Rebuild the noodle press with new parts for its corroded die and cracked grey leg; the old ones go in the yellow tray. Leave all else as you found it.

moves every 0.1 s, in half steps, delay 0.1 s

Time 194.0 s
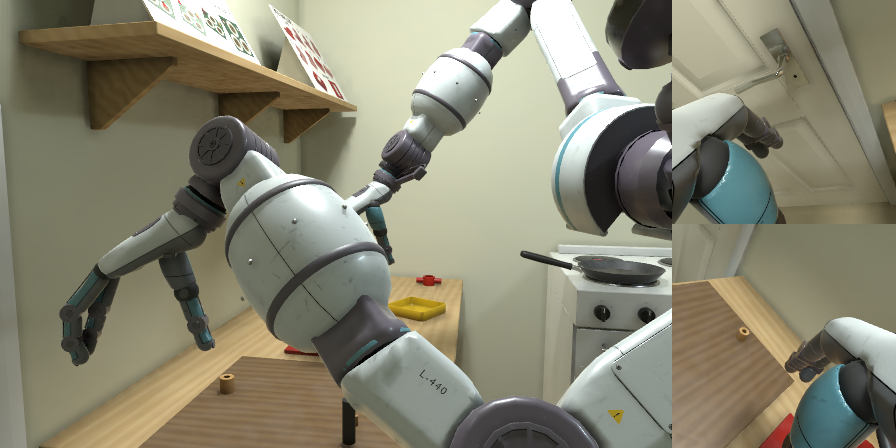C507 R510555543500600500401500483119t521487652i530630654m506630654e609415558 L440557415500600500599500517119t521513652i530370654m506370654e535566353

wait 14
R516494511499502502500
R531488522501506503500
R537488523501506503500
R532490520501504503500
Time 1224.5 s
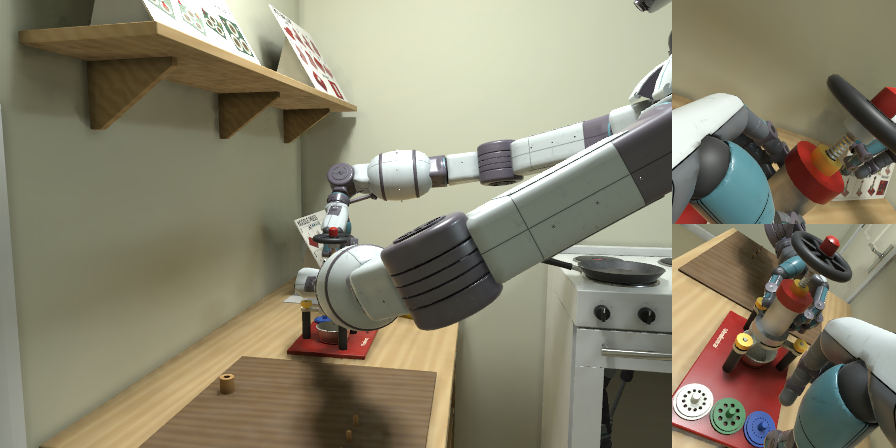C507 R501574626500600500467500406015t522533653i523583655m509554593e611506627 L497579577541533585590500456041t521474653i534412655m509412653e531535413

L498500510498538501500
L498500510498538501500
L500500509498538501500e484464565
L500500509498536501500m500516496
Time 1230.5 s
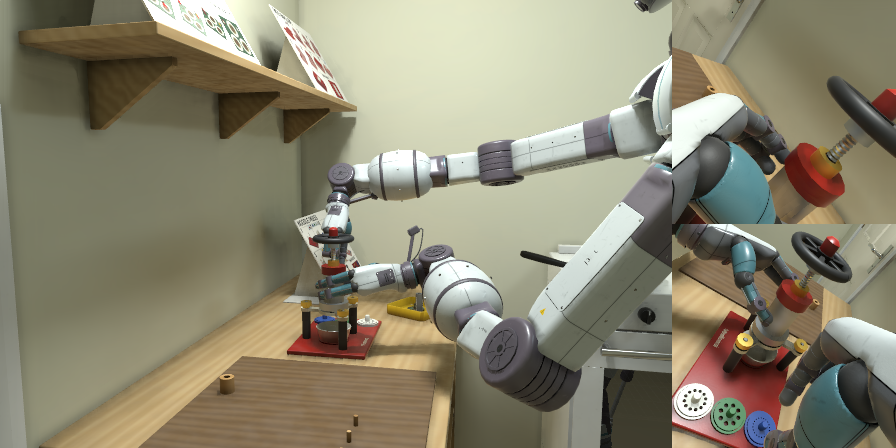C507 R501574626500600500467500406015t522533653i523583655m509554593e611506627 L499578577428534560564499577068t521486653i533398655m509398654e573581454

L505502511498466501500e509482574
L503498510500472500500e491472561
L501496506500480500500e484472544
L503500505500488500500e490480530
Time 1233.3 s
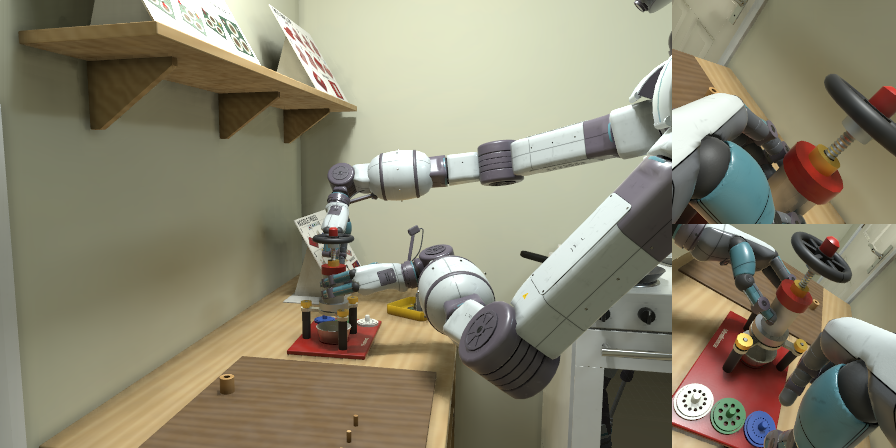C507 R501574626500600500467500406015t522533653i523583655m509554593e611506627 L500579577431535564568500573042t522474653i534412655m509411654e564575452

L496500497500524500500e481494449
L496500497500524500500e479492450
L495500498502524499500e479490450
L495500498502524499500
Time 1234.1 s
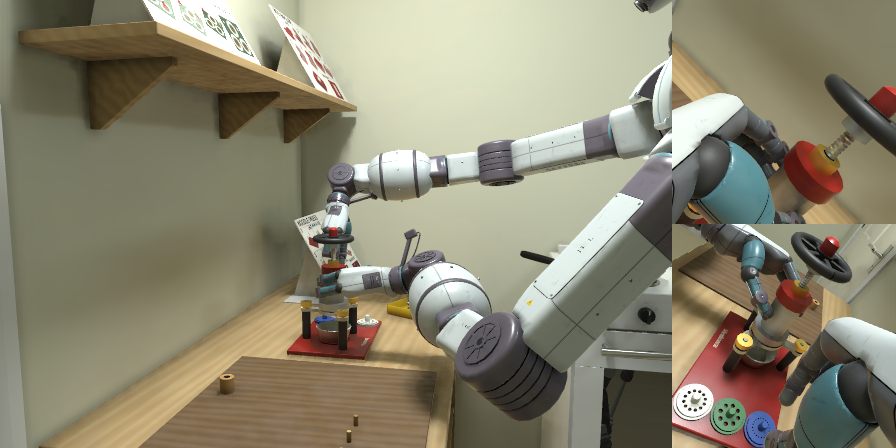C507 R501574626500600500467500406015t522533653i523583655m509554593e611506627 L499579577457534583589500546042t522474653i534412655m509411654e559573432

L496502500500526500500
L496502500502526499500
L496500500502524499500
L498500501500524500500
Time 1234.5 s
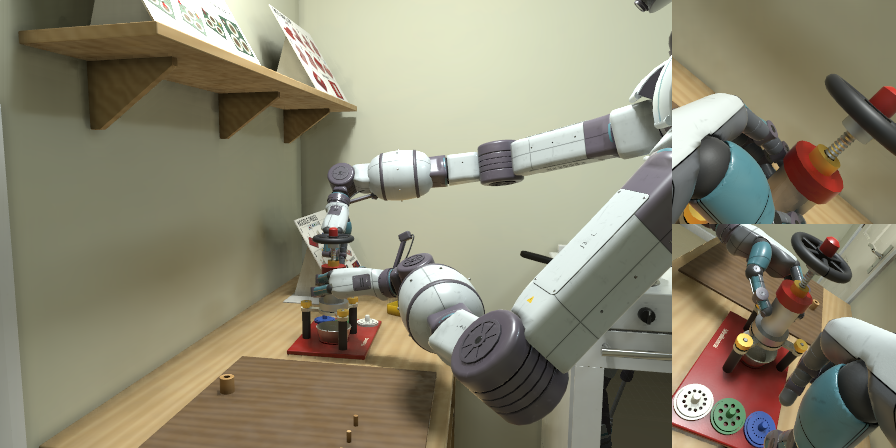C507 R501574626500600500467500406015t522533653i523583655m509554593e611506627 L499579577471534589595500531042t522474653i534412655m509411654e556570426

L498500501500524500500e474470466
L498500501500524500500e470468468
L496500502500524500500e472468472
L496500502500526500500e475468472
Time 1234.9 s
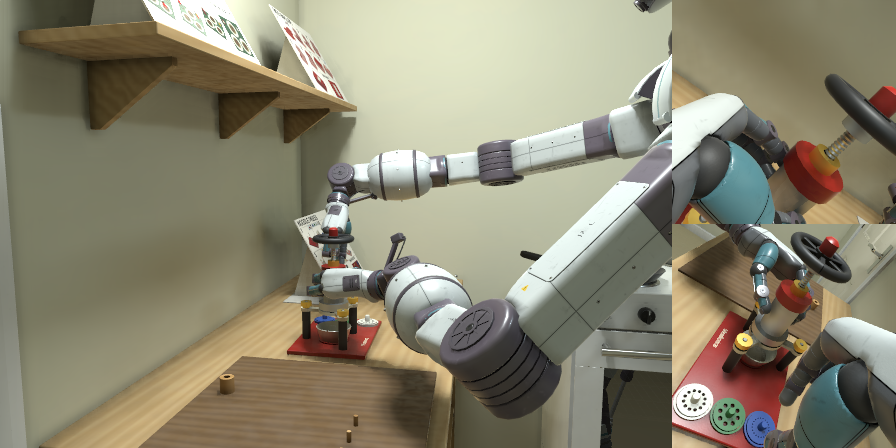C507 R501574626500600500467500406015t522533653i523583655m509554593e611506627 L498579577488534593599500513042t522473653i534411655m509411654e550563418

L496500502502526499500e474464475
L496500502500524500500
L497500504499524498500
L496500505499526498500
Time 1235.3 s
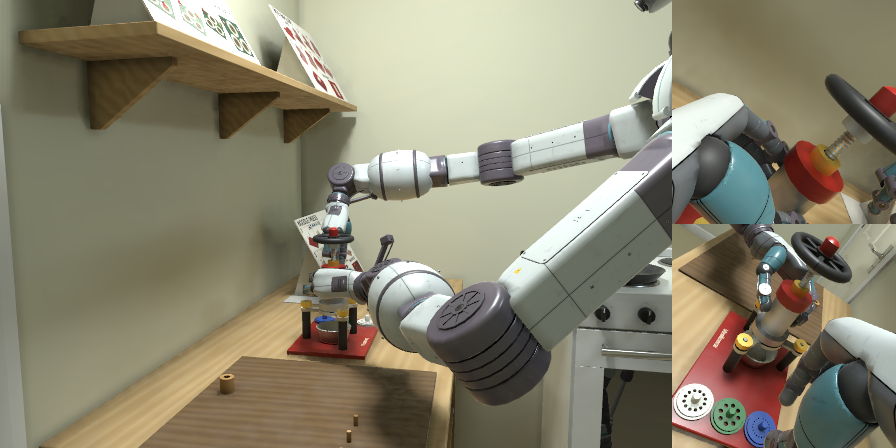C507 R501574626500600500467500406015t522533653i523583655m509554593e611506627 L498579577504534594600500496042t522474653i534412655m508411654e544556413

L497502504500526500500
L497500504500526500500
L498500505500526500500
L498500505499524498500
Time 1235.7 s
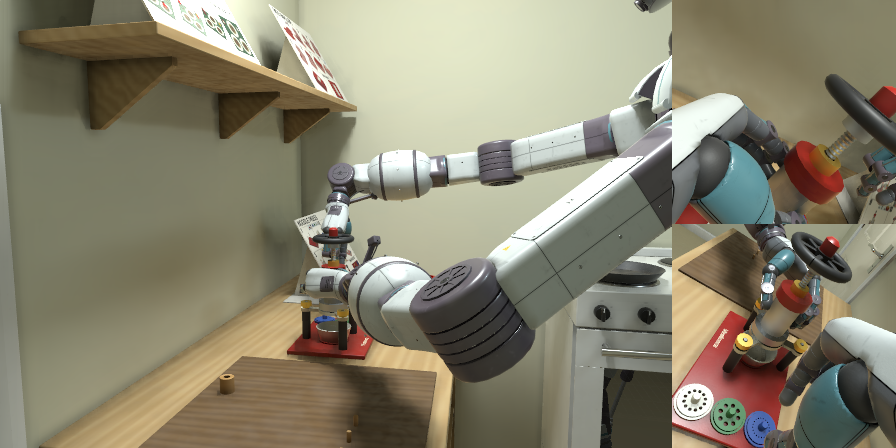C507 R501574626500600500467500406015t522533653i523583655m509554593e611506627 L497579577518534592598500481042t522474653i534412655m508412654e540550412

L500500504499520498500
L502500504500514500500
L502500504500512500500t501466490i498519495m500515496
L502500504499512498500
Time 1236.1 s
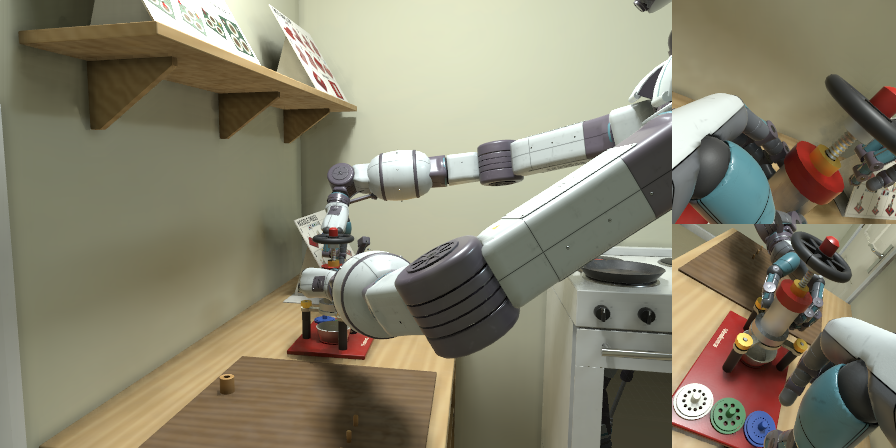C507 R501574626500600500467500406015t522533653i523583655m509554593e611506627 L497579577527534590596501471042t523474653i534412655m508412653e535543411

L502500504499512498500
L502500504500512500500
L504500503500512500500
L504500503500512500500
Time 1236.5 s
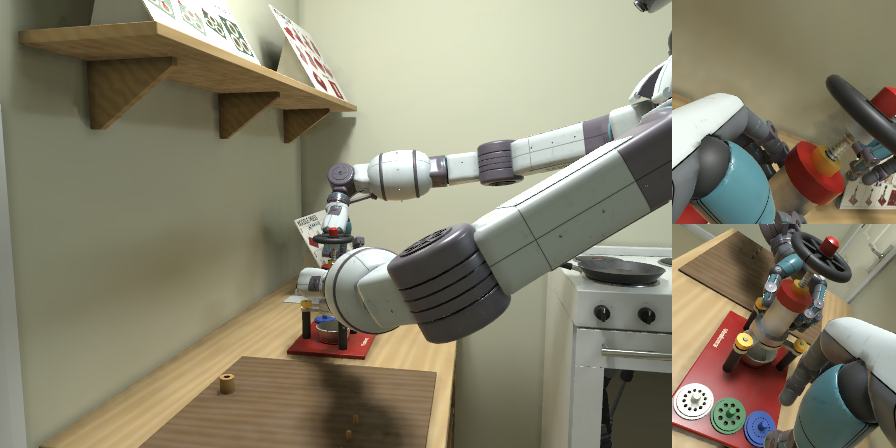C507 R501574626500600500467500406015t522533653i523583655m509554593e611506627 L497579577533534588593500464042t523474653i534412655m509412653e532538412

L504500503500512500500
L504500503500512500500
L504500503499512498500
L504500503499512498500
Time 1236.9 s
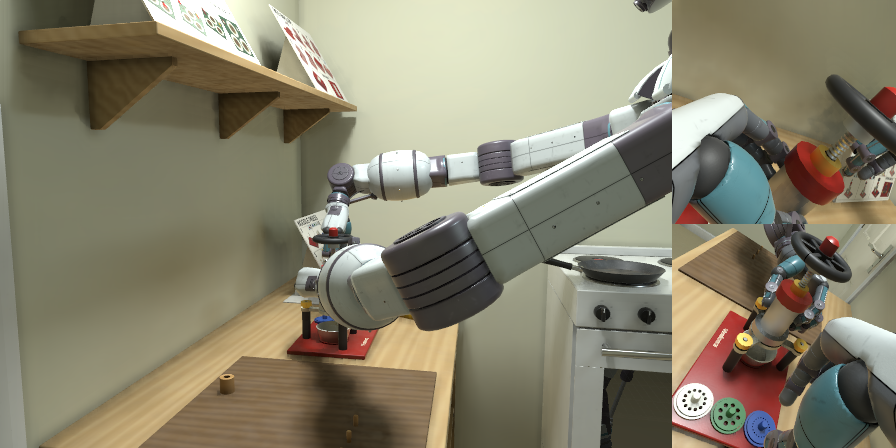C507 R501574626500600500467500406015t522533653i523583655m509554593e611506627 L497579577538534586592500460042t523475653i534413655m509412653e530534413

L505500504500514500500
L505500504500514500500
L504500503500514500500
L504500503500514500500t499465489i498518495m500514497
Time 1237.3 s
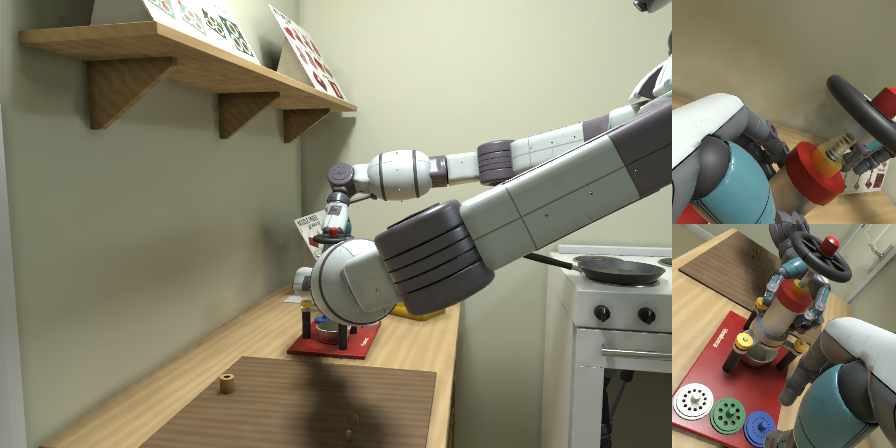C507 R501574626500600500467500406015t522533653i523583655m509554593e611506627 L496579577543534584589500455042t523475653i534413655m509413653e529531415

L505500504500514500500
L505500504500514500500
L505500504500514500500
L505500504500514500500
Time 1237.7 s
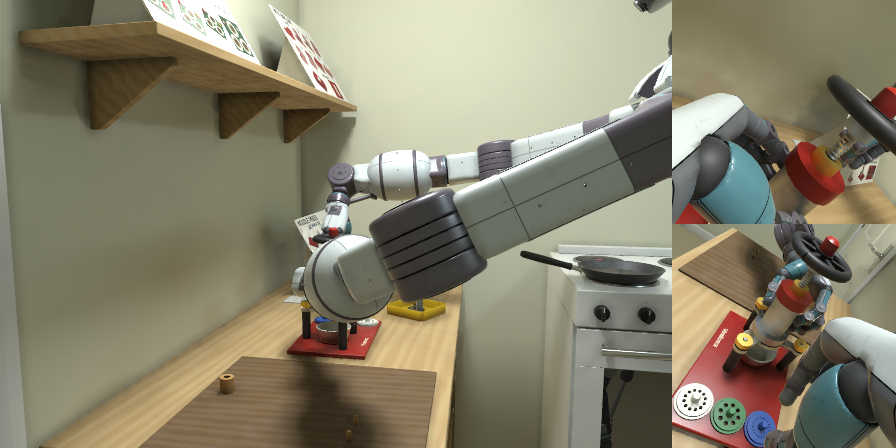C507 R501574626500600500467500406015t522533653i523583655m509554593e611506627 L496579577547534581587500450042t523475653i533413654m509413653e527528416

L505500504499514498500
L505500504500514500500
L504500503500514500500
L504500503500514500500
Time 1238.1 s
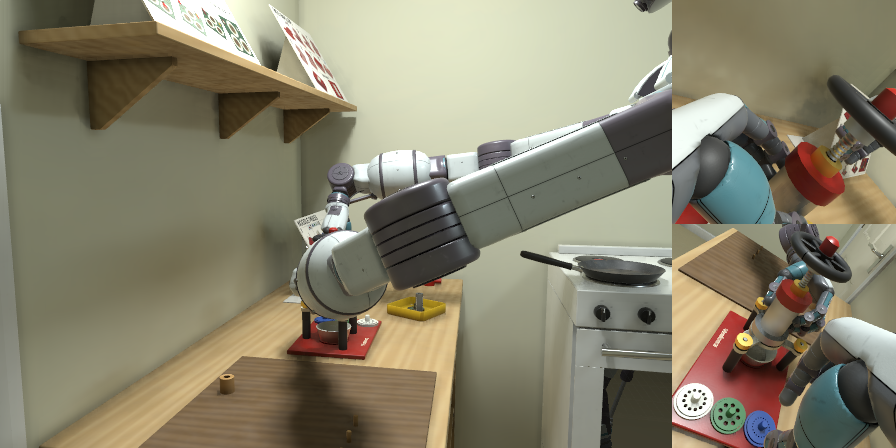C507 R501574626500600500467500406015t522533653i523583655m509554593e611506627 L496579577552534579583500445042t523475653i533413654m509413653e526525419

L505500504498514501500
L505500504498514501500
L505500504500514500500
L505500504500516500500
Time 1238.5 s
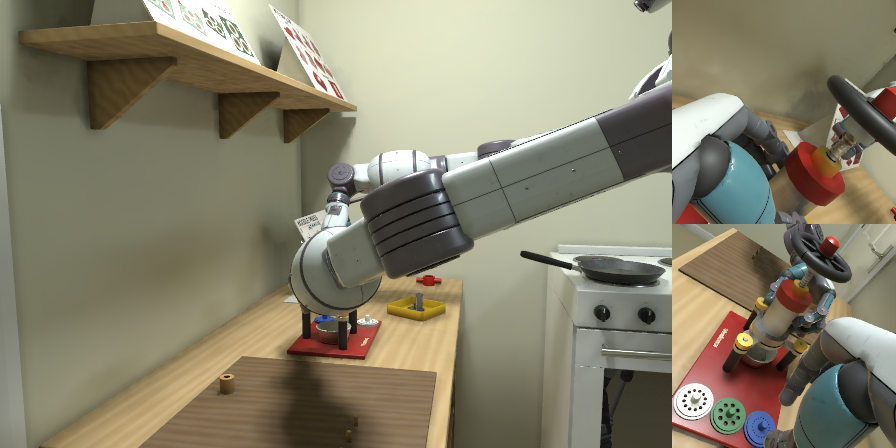C507 R501574626500600500467500406015t522533653i523583655m509554593e611506627 L496579577555534576581500441042t523475653i533413654m509413653e525522421

L505500504500516500500t498464489i499517496m500512497
L500500500500500500500
L502500499
hold
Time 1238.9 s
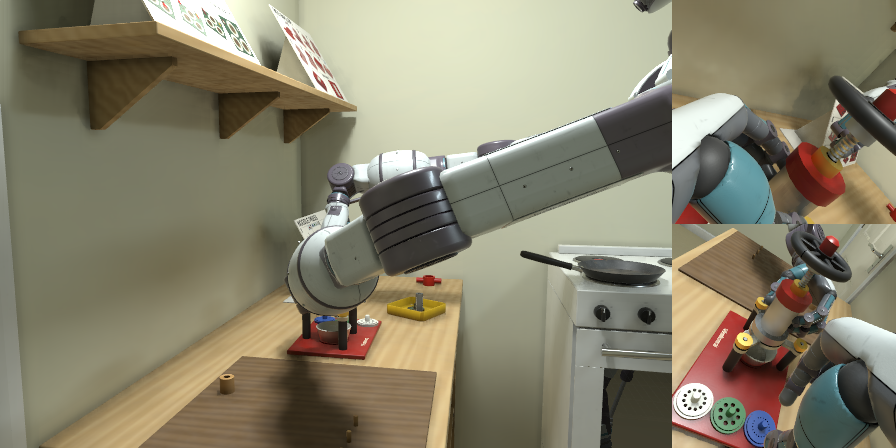C507 R501574626500600500467500406015t522533653i523583655m509554593e611506627 L496579577556534576581500441042t523475653i534413654m510413653e524522422

hold
hold
hold
hold
L501498502
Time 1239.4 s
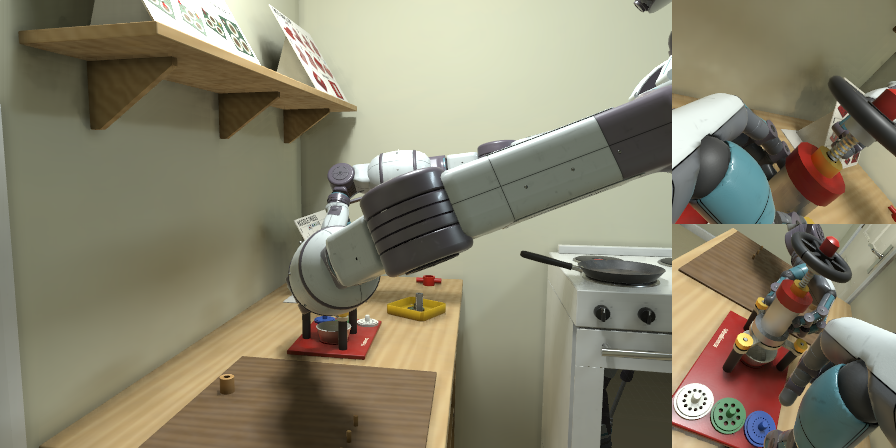C507 R501574626500600500467500406015t522533653i523583655m509554593e611506627 L496579577556534576581499441042t523475653i534413654m510413653e524522421

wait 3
L501496502
hold
L500496500
L500494500
hold
hold
L500492500
hold
hold
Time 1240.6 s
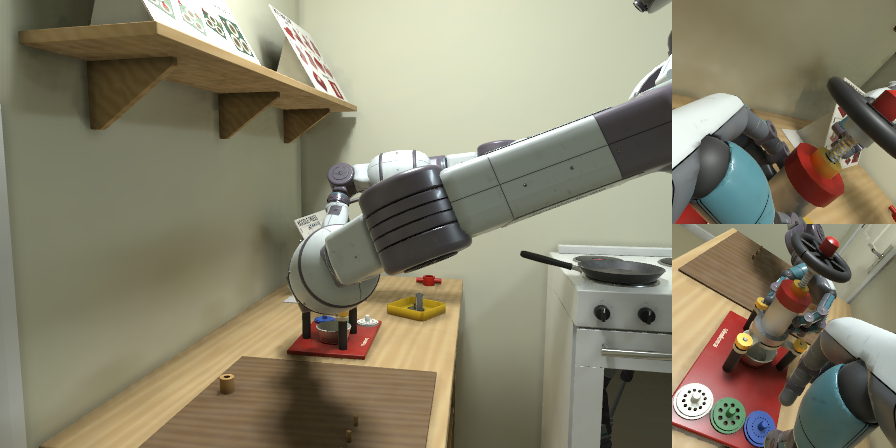C507 R501574626500600500467500406015t522533653i523583655m509554593e611506627 L496578577556534576581499441042t521475653i533413654m509413654e524521421

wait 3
L500498500
L500500500t499472493i499513497m500509498
Lt499490498i500504499m500503499
Lt500501500i500499500m500499500
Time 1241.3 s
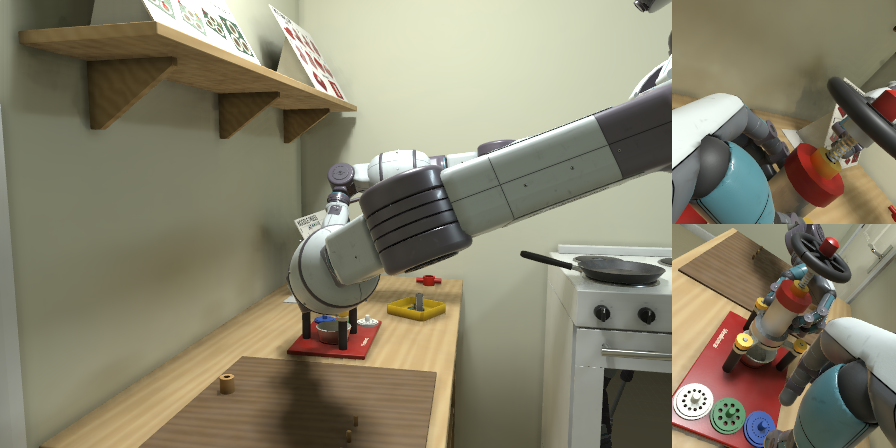C507 R501574626500600500467500406015t522533653i523583655m509554593e611506627 L496578577556534576581499441043t521476653i533413654m509413654e524521422

L502500499
Li500499500m500499500
Lt500500499m500499500
Lt500502500i500498500m500497500
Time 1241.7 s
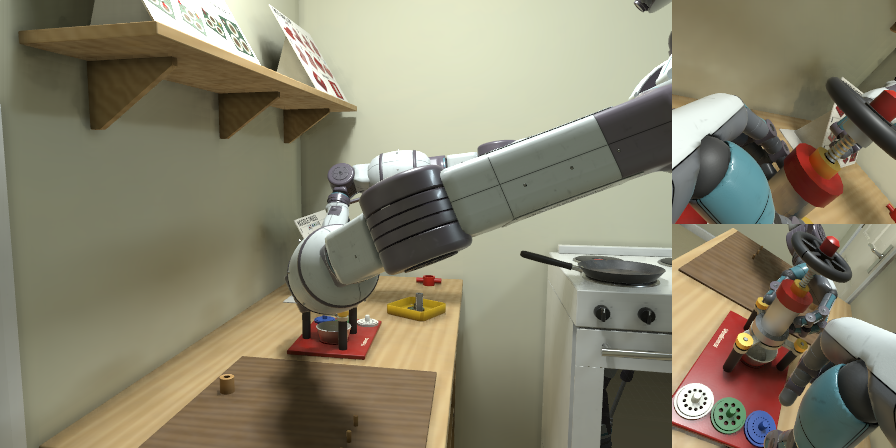C507 R501574626500600500467500406015t522533653i523583655m509554593e611506627 L496578577557534575580500440048t521478653i533410654m509410654e524521422

Lt500506500i500493500m500493500
Lt500507500i500488500m500490500
Lt500508500i500488501m500489501
Lt500508500i500489501m500489501
Lt500505500i500495500m500494500
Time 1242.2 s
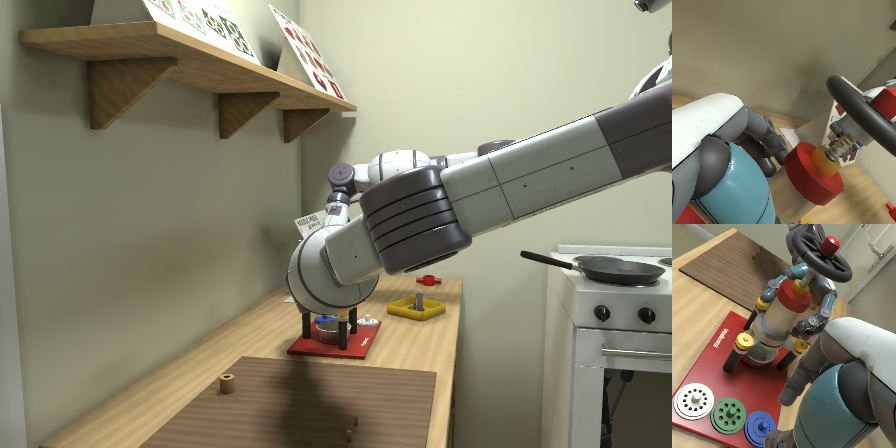C507 R501574626500600500467500406015t522533653i523583655m509554593e611506627 L496578577557534575580500439065t521485653i533399655m509400654e524521422

hold
Li500501500
Rt500498500i500502500 Lt500501500i500499500m500499500
R504496503 L494496492
R508490503t500497500 L485490483t500501500m500498500
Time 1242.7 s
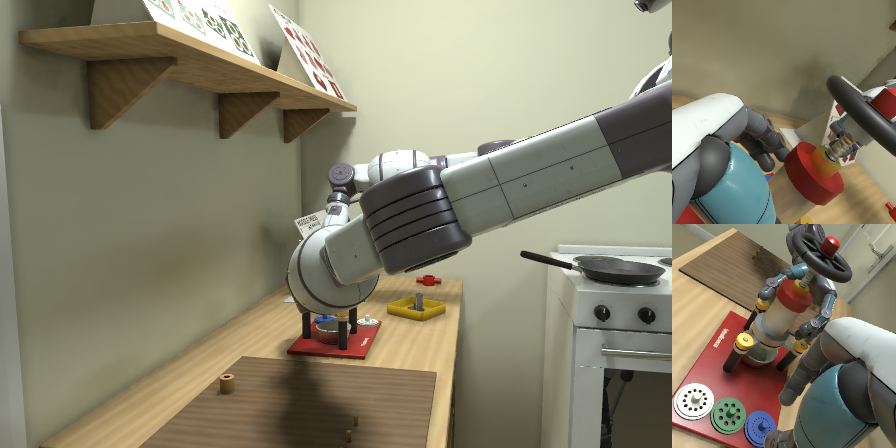C507 R501574626500600500467500406017t522532653i523584655m509554593e612506627 L496578577557534575579500439076t521490653i533394655m509394654e524521422

R512484505t500496500i499503500 L477486473t500502500i500498500m500497500
R514480506t500498500i499502500 L475484468m500498500
R515480508t500495500i499505500 L473486464t500504500i500496500m500497500
R513482507t500498500i500502500 L473484464t500502500i500499500m500499500
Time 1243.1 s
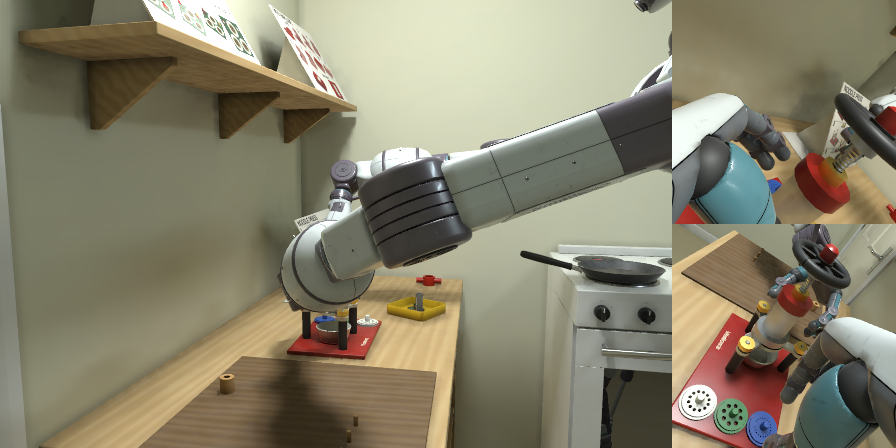C507 R504570628500600500467500406021t521529653i522587655m509554593e615505629 L491576571557534575580500439080t521492653i533392655m510391654e523517417

R513482509t500496500i499504500 L476482465t500504500i500496500m500496500
R514482511t500499500i500501500 L479482464500498500500t500502500i500499500m499498500
R513480509t500495501i499504500 L490480463500492500500t500504500i500497500m499496500
R514480506t500498500i500501500 L497480459500484500500t500502500m500498500
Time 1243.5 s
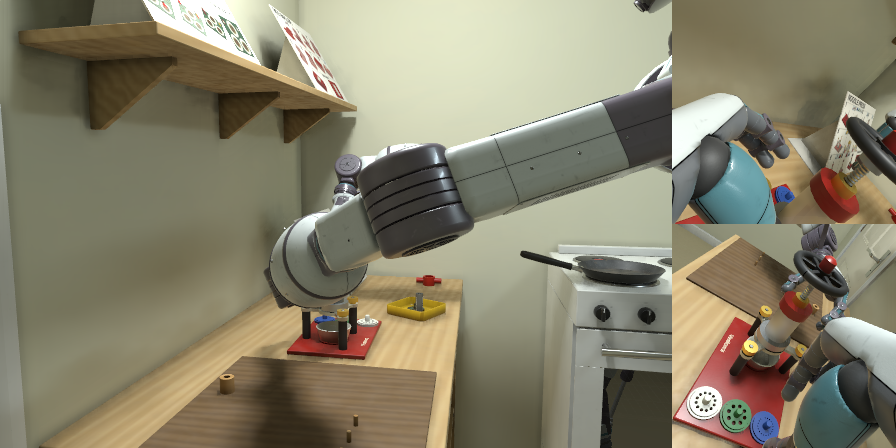C507 R506567629500600500467500406026t521526653i522591655m509554593e618503631 L487572565557534575580500440087t521495653i533388655m509388654e523515413

R514478506t500496500i499504500 L506480459500478500500t501503500i500497500m500497500
R514478506t500499500i500501500 L512482458500474500500
R513480509t500497500i500504500 L515482459500474500500t500502500i500498500m500498500
R514480511t500499500i500501500 L513480460500474500500t500502500i500498500
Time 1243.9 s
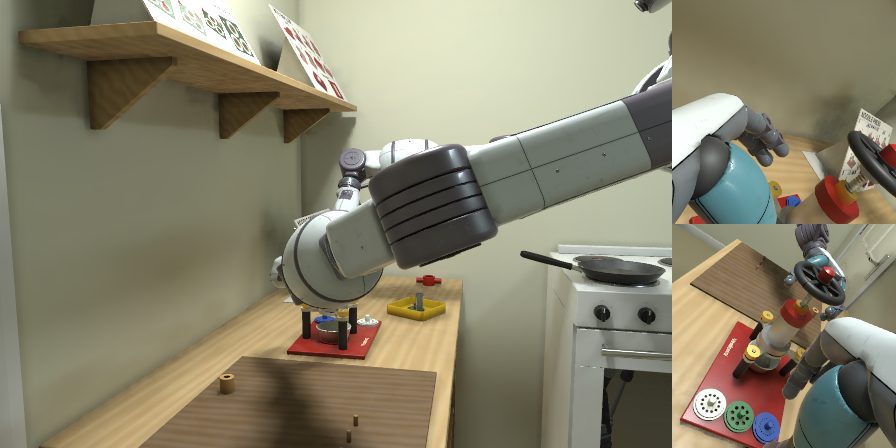C507 R509562631500600500467500406032t521522653i521594655m509554593e622502634 L488568555542534584589500455093t522499653i533386655m509385654e528518395

R514478511t501496500i500504500 L514478461502474499500m500498500
R514478511t501499500i500501500e514484511 L516480461502474499500t500502500i500498500
R513480509t500496500i500504500 L518482460501476502500
R515480508t500499500i500501500 L517480462501476502500m500499500
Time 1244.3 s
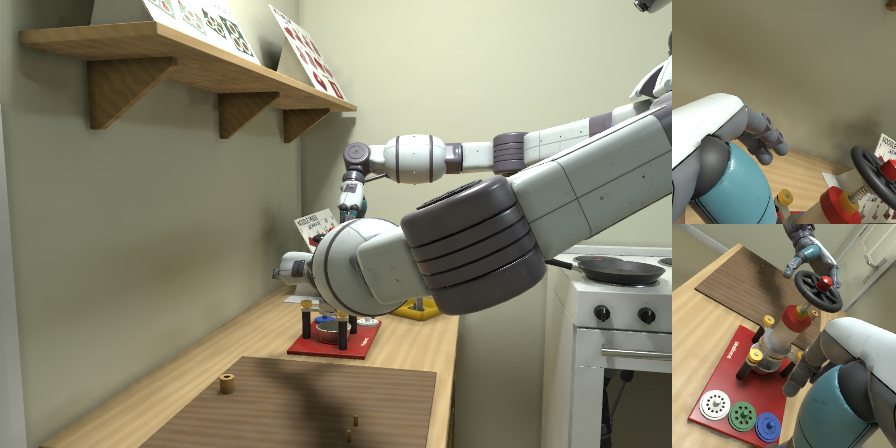C507 R512558633500600500467500406036t522519653i522597655m509554593e624500635 L490564548528534590596499471097t521501653i533384655m509383654e534525385

R513484507t500496500i500504500 L512480467502478499500t500501500i500499500e534532465
R510486506t500499500i500501500 L510484472502480499500e527522473
R506490504t500496500i500504500 L506488481501486502500
R504494503t500493500i500506500 L505496488500492500500
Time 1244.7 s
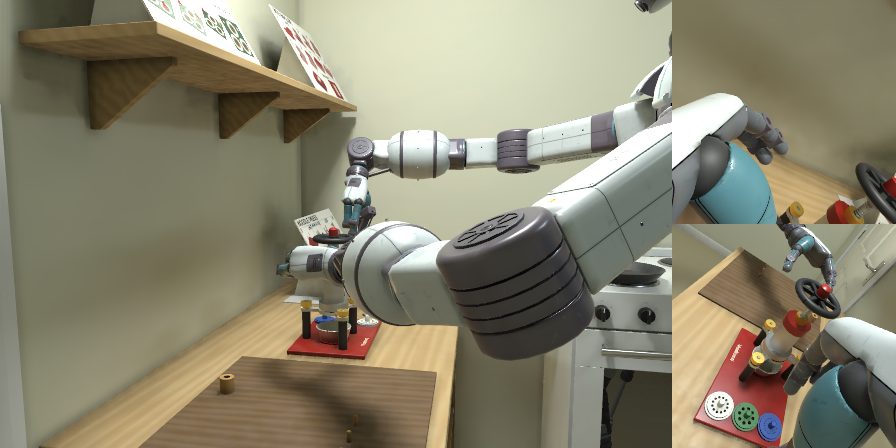C507 R515554634500600500467500406040t522516653i522600655m509554593e627498637 L492560540511534593599500488099t521502653i534382655m509383654e542532376

Rt500490500i500510500 L502498495
Rt500489500i500510500
L498500501
hold
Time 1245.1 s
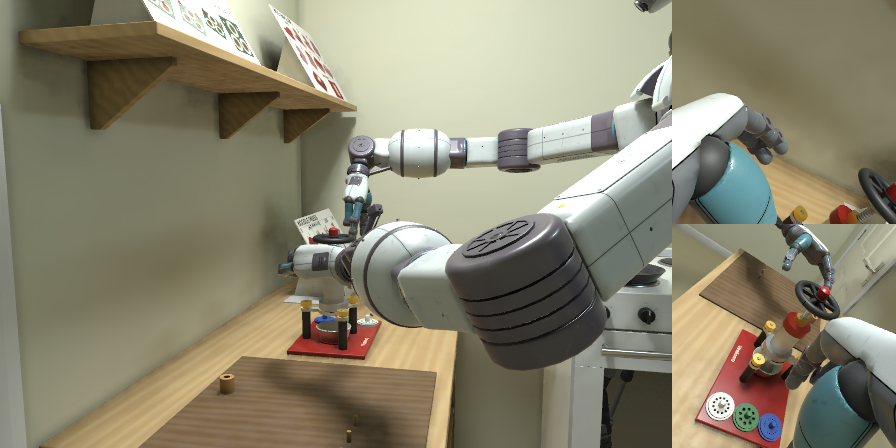C507 R515554635500600500467500406057t522505653i521611655m509554593e627498637 L492559539509534593600500491100t521502653i534382655m509383654e543532376

hold
hold
hold
hold
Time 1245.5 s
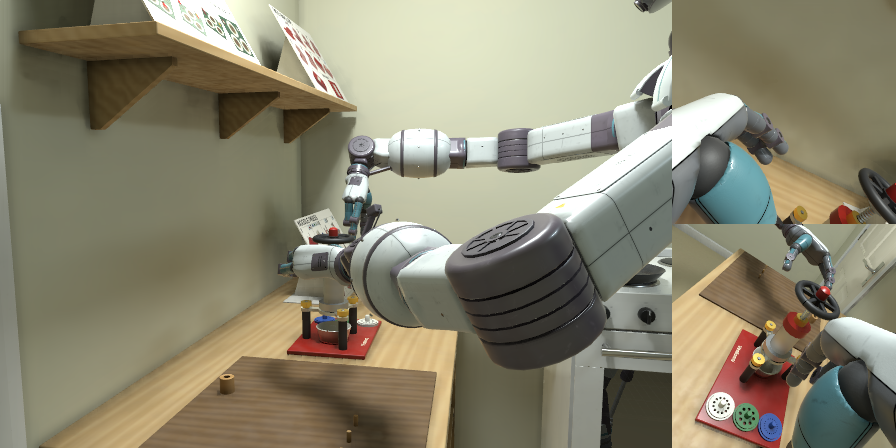C507 R515554635500600500467500406060t522503653i521613655m509554593e627498637 L492559539509534593600500491100t521502653i534382655m509383654e543532376

hold
hold
hold
hold
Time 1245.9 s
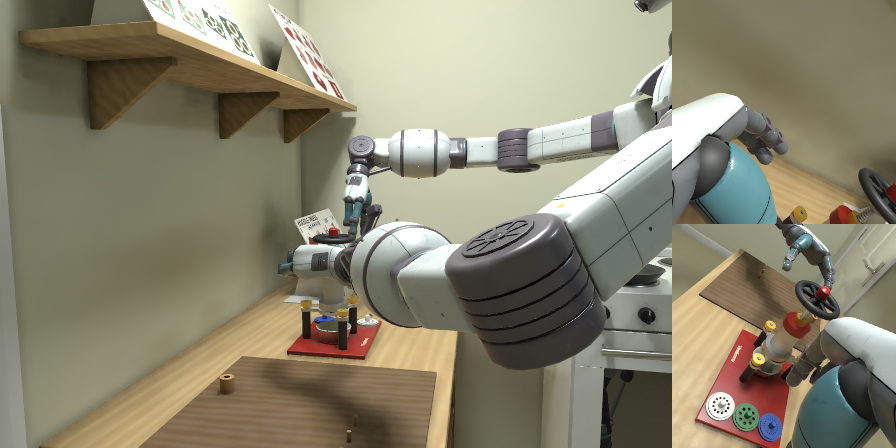C507 R515554635500600500467500406060t522503653i521613655m509554593e627498637 L492559539509534593600500491100t521502653i534382655m509383654e543532376

done
